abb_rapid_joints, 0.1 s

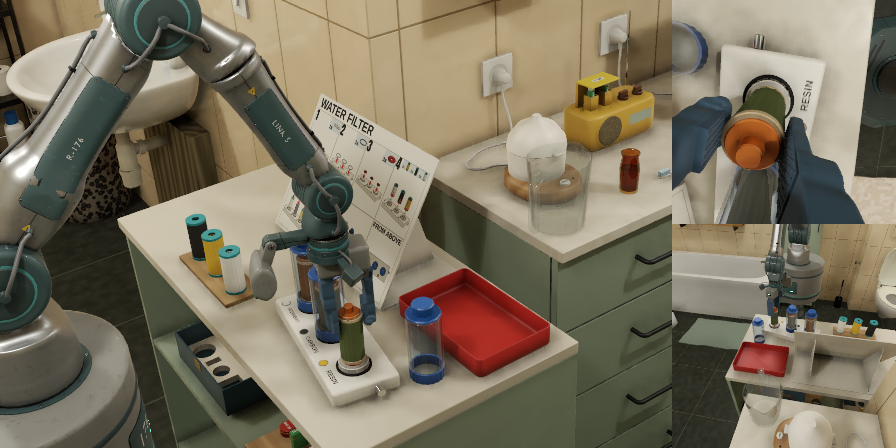R joints -16 37 117 0 26 -79, 488 130 905, 0 0 -100, -100 -8 0, 41. Torso joints 245. Base. Camera 394 -1164 1838, 7 86 -50, 99 -14 -10
MoveAbsJ [-15.8,36.5,117.4,0.0,26.2,-79.1], vmax, fine, tool0;
g_MoveTo 40.8;
Set_torso [244.6];
Set_base [0.0,0.0,0.0];

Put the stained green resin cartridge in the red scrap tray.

MoveAbsJ [-15.8,35.5,117.6,0.1,27.0,-79.2], vmax, fine, tool0;
g_MoveTo 1.5;
